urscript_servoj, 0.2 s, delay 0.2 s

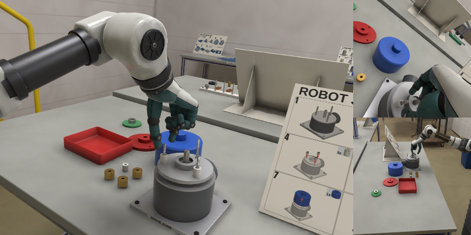R joints 27 63 84 64 -74 -6, 494 -585 156, 0 0 -100, 100 0 0, 16, tips 15 25 124, 15 69 125, 6 43 74, -10 40 66, -22 39 59. Torso joints 335. Base. Camera 79 -900 387, 77 54 -33, 60 -80 8
servoj([0.4682, 1.1029, 1.4605, 1.1244, -1.2995, -0.1020])
rq_move(214)
set_thumb([0.015, 0.025, 0.124])
set_index([0.015, 0.069, 0.125])
set_middle([0.006, 0.043, 0.074])
set_ring([-0.010, 0.040, 0.066])
set_little([-0.022, 0.039, 0.059])
set_torso([0.335])
set_base([0.000, 0.000, 0.0000])

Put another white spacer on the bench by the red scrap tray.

servoj([0.4207, 1.0854, 1.4528, 1.1119, -1.2460, -0.1077])
set_thumb([0.015, 0.026, 0.124])
set_base([0.000, 0.000, -0.0005])
